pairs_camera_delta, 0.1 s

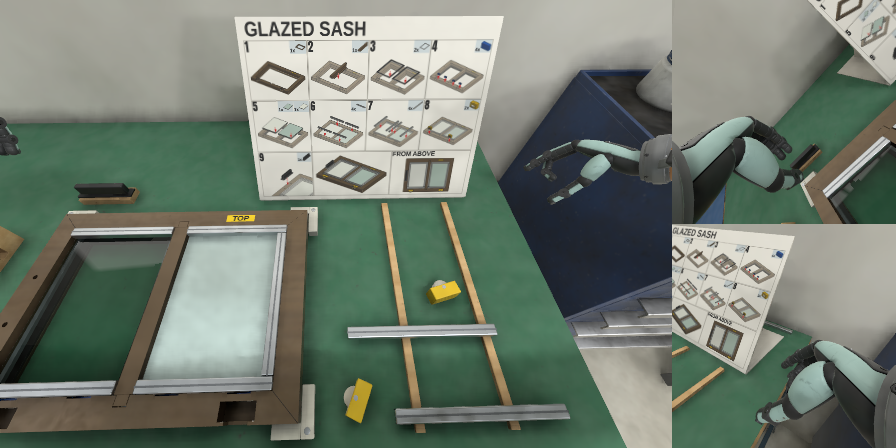R 360 -73 466, -57 52 63, -12 -82 56, 44, tips 12 4 106, 15 77 107, 4 43 88. L -413 -81 326, -1 56 83, 3 83 -56, 24, tips 13 -21 105, 17 -58 105, 3 -58 105. Base. Camera 430, 1 -56 -83

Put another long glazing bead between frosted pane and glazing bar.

R: position x=+0 y=+0 z=+0 rotation rx=+0.1 ry=+0.0 rz=+0.0 grip=+17 thumb thumb_x=+0 thumb_y=-15 thumb_z=-2 index index_x=-3 index_y=+12 index_z=-3 middle middle_x=+2 middle_y=-7 middle_z=-25 | L: position x=+0 y=+0 z=+0 grip=-1 thumb thumb_x=+0 thumb_y=+0 thumb_z=+0 index index_x=+0 index_y=+0 index_z=+0 middle middle_x=+0 middle_y=-1 middle_z=+0 | base forward=+0 left=+0 turn_left=+0.0
